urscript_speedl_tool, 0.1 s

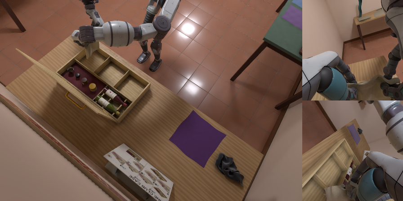R -298 1092 952, -31 87 -38, 78 0 -62, 0, tips 21 51 151, 30 69 153, 6 70 153. L -354 1076 867, 10 98 19, 91 -1 -41, 0, tips 21 -50 151, 30 -69 153, 6 -68 153. Base. Camera 2197, 7 91 40, 100 -8 0

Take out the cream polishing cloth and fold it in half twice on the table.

speedl(in_tool([-0.016, -0.019, -0.016, -0.02, 0.37, -0.03]), a=5) # right
rq_move(254) # right
set_thumb([0.000, 0.000, 0.000]) # right
set_index([0.000, 0.000, 0.000]) # right
set_middle([0.000, 0.000, 0.000]) # right
speedl(in_tool([-0.024, -0.030, 0.011, -0.09, 0.17, 0.51]), a=5) # left
rq_move(255) # left
set_thumb([0.000, 0.000, 0.000]) # left
set_index([0.000, 0.000, 0.000]) # left
set_middle([0.000, 0.000, 0.000]) # left
set_base([0.000, 0.000, 0.00])
